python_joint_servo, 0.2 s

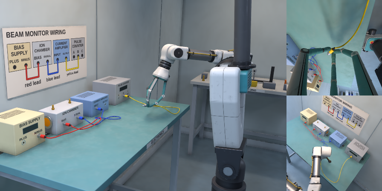R joints 113 91 -101 133 99 -74 -103, 471 -341 78, 23 30 -93, -82 58 -1, 6, tips 0 -20 198, 0 2 198, -6 1 200. Torso joints 280. Base. Camera -110 1046 525, 39 -88 -26, -91 -42 4
arm.servo_j([1.980, 1.587, -1.763, 2.315, 1.723, -1.285, -1.803])
arm.gripper.move(0.006)
arm.move_thumb(0.000, -0.020, 0.198)
arm.move_index(0.000, 0.002, 0.198)
arm.move_middle(-0.006, 0.001, 0.200)
torso.move(0.280)
base.move(0.000, 0.000, 0.000)

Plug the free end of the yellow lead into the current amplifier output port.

arm.servo_j([1.937, 1.509, -1.778, 2.280, 1.594, -1.202, -1.534])
arm.gripper.move(0.023)
arm.move_thumb(0.000, -0.001, 0.192)
arm.move_index(-0.023, -0.013, 0.185)
arm.move_middle(0.023, -0.013, 0.185)
